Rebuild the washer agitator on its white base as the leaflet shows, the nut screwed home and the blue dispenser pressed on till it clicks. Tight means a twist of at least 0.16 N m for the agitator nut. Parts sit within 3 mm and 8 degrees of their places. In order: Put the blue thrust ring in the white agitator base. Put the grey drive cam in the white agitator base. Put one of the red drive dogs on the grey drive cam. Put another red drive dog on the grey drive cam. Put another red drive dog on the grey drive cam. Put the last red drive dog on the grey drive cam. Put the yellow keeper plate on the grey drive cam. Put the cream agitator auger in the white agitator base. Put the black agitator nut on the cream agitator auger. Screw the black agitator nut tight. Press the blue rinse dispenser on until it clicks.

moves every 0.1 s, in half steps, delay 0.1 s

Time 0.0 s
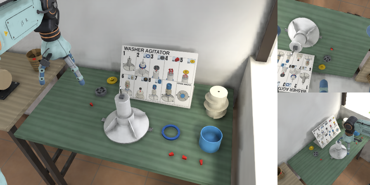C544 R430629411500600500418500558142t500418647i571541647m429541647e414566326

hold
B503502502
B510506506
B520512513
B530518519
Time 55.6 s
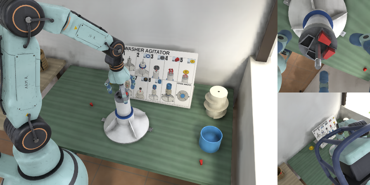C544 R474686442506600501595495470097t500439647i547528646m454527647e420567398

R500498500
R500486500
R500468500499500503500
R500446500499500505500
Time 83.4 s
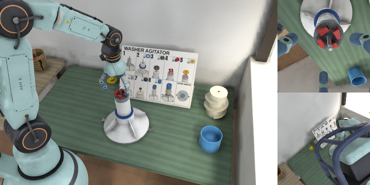C544 R470672440501600500598499519093t500446647i547527647m453527646e414564392

R501482502
R501496502
R500500500
hold
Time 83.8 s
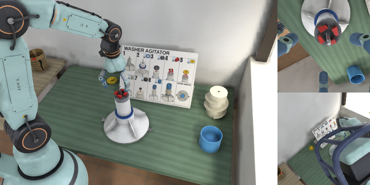C544 R470670440501600500598500519093t500446647i547527647m453527646e413564391

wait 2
R507504505500492500500
R515506510500484500500
R522510517501478502500
R526512522500472500500
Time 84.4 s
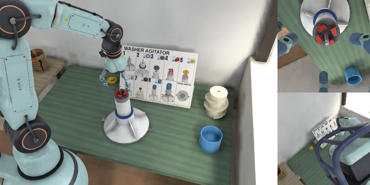C544 R472670442500600500596500527093t500446647i547527647m453527646e416565393

R524516518500474500500
R518520515500478500500
R510532510
R505540504
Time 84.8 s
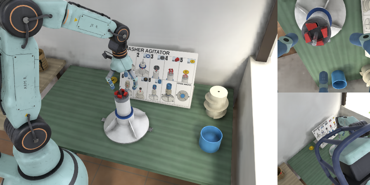C544 R477675446500600500590500544093t500446647i547527647m453527646e421567398

R501534502
R500524500
R500518500
R500516500
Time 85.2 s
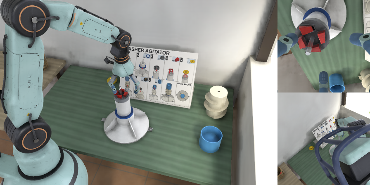C544 R477681446500600500590500544093t500446647i547527647m453527646e424569400

hold
hold
R500500500
hold
hold
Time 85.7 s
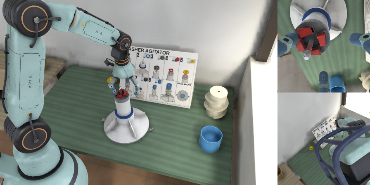C544 R477683446500600500590500544093t500446647i547527647m453527646e424569401

R501500502
R500500504
R500500504
R500500504
R500502504
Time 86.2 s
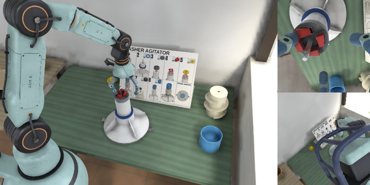C544 R478683447500600500590500544093t500446647i547527647m453527646e424569401

hold
R501500502
R499498503
R499500503
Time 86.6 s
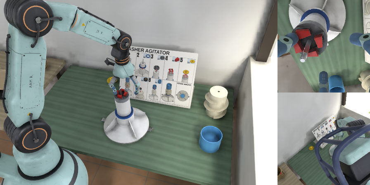C544 R478683447500600500590500544093t500446647i547527647m453527646e425569401

R501500502
R501500502
hold
R500502500
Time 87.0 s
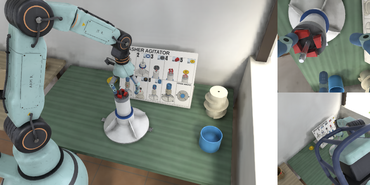C544 R478683448500600500590500544093t500446647i547527647m453527646e425569402

hold
hold
hold
R500486500
R500470500
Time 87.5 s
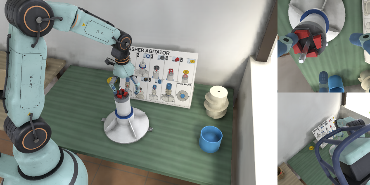C544 R478683448500600500590500544093t500446647i547527647m453527646e424569401

R499456498
R500450500
R500458500
R500474500
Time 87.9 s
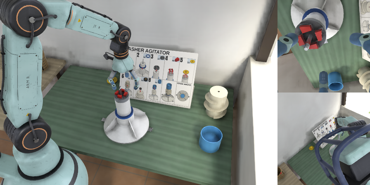C544 R478674448500600500590500544093t500446647i547527647m453527646e421567398

R500488500
hold
hold
R486504515t500511500i490494500m511494500
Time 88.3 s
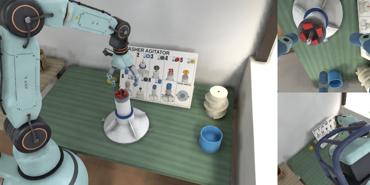C544 R478671448500600500590500544093t500446647i547527647m453527646e420567397

R467508535
R451516554t500511500i490494500m511494500
R441526566t500512500i490494500m511494500
R437536571t500512500i490494500m510494500
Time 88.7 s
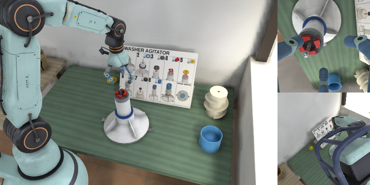C544 R470674457500600499590500544070t500457647i537522647m463521647e420568402

R441542569t500512500i490494500m510494500
R442546571t500511500i489494500m510494500
R445552569t500504499i496498499m504498499
R449556567t500511496i486492495m514492495
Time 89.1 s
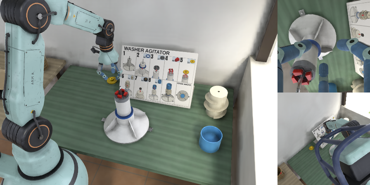C544 R457683472500600499590500544042t500472647i526515647m475514647e420573412

R451560563t500503499i497498499m503498499
R455564561t500510497i488493496m512494496
R457566565t500497502i503502502m496502502
R462566566t500502500i496498499m504498499
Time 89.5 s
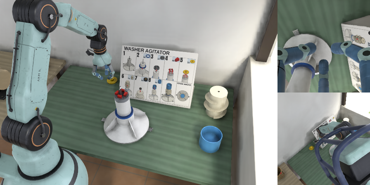C544 R446697487500600499590500544023t500480644i517510644m484509644e420581426

R467566570t500495502i506503503m494503503
R474566575i504502502
R482564577
R491560579t500499501
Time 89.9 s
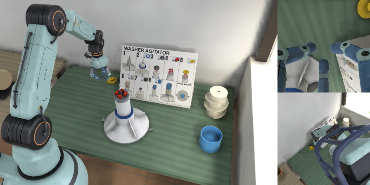C544 R440711503500600499590500544032t500476646i521512646m480511646e421596441

R497558583
R504556586
R510550585
R515544582
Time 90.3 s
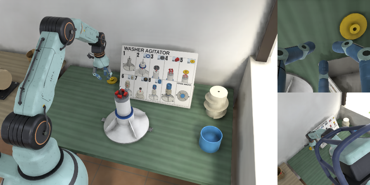C544 R439724521500600499590501544033t500475647i522512646m479512646e422615453

R518540575
R516530555
R511518535
R507506517
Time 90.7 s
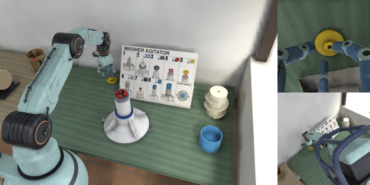C544 R442731535500600499590501544033t500475647i522512647m479512646e423634459

hold
hold
hold
R509514495500498500500
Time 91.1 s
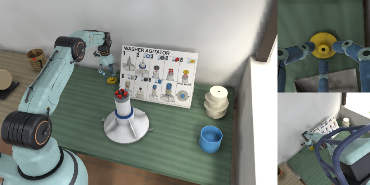C544 R443732536500600500590500544033t500475647i522512647m479512646e423634459

R517528490
R516532491
R508528493
R502526496
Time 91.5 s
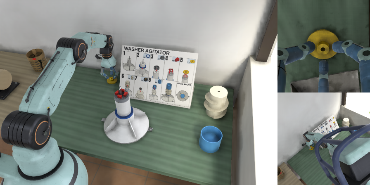C544 R445737535500600500590500545033t500475647i522512647m479512646e425637459

R502522499
hold
R500502500
hold
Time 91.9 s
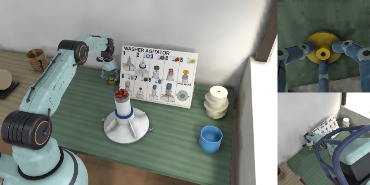C544 R446741534500600500590500544033t500475647i522512646m479512646e425639460

hold
Rt500505500i496498500m504498500
R500502500
Rt500505500m504498500
Rt500505500i496498500m504498500
Rt500505500i496498500m504498500
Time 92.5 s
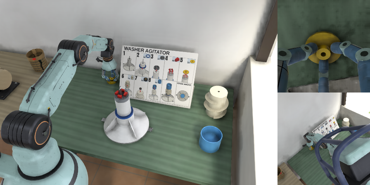C544 R446741534500600500590500544025t500480647i518511646m482510647e425639460

Rt500505500i496498500m504498500
Rt500501499i499499499m501499499
Rt500505498i494496497m506496497
Rt500509495i489493494m511493494
Rt500512495i486492493m514492493
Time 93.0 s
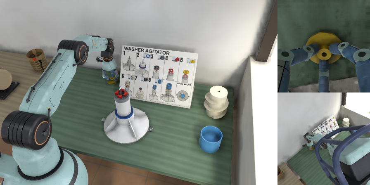C544 R446741534500600500590500544019t500483647i516509646m485509646e425639460

Rt500511495
R501486497m513492493
R499464491
R499440475
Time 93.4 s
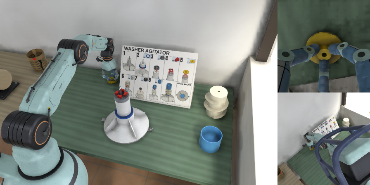C544 R446737533500600500590500544018t500484646i515509646m485509646e425635459

R496428449
R496420433
R494422427500500500500
R498422425
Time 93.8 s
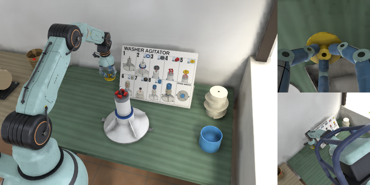C544 R445721520500600501590499544018t500484646i515509646m485509646e424611450

R500424424
R506424423
R514428420
R519428417
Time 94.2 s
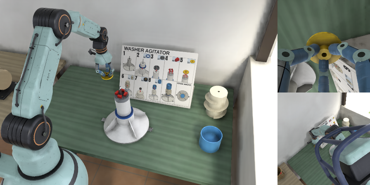C544 R446705503500600501590499545018t500484646i515509646m485509646e422591436

R523430417
R526434418
R531436417
R535436417
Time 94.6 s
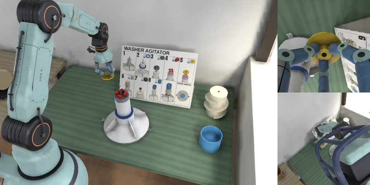C544 R451690485500600501590499544018t500484646i515509646m485509646e421577419

R535438417
R535438417
R537440416
R540444414
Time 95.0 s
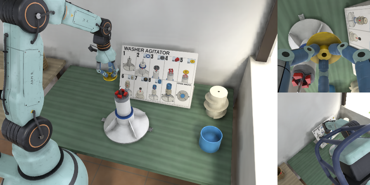C544 R459676466500600501590499544018t500484646i515509646m485509646e418568404

R543448415
R545458418
R547474422i488492493m514494493
R542494441
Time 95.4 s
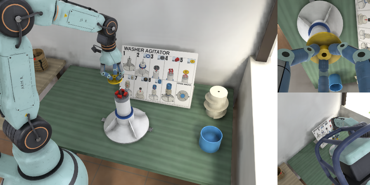C544 R468668448500600501590500544018t500484646i515509646m485509646e414564393

R528514465
R514520485
hold
R502502499
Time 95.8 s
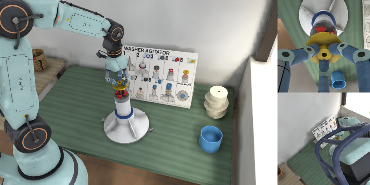C544 R472670443500600500590500544018t500484646i515509646m485509646e415564393

hold
hold
R500502500
R498506501
R498508501
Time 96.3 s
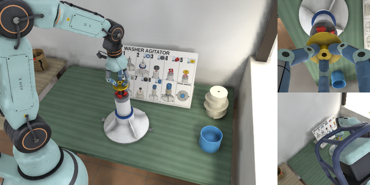C544 R472671443500600500590500544018t500484646i515509646m485509646e415565393

R497510499
R499512498
R500510500
R501510502
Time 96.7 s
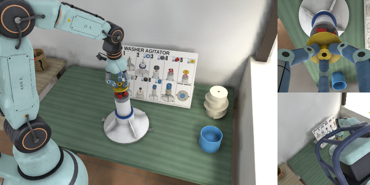C544 R471673443500600500590500544018t500484646i515509646m485509646e416565394

R502510499
R502508499
R504504502
R502502503
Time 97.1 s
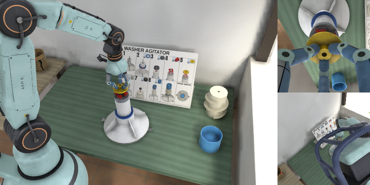C544 R472675443500600500590500544018t500484646i516508646m485509646e417565395

R499502503
R498502501
R498500497t500510495i487494493m513492493
hold
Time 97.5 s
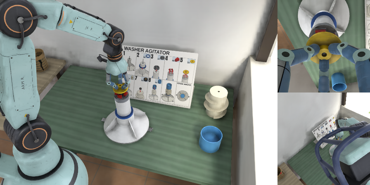C544 R471675443500600500590500544018t500484646i516509646m485509646e417565394

R501500495
R505500497
R504500500
R505500501
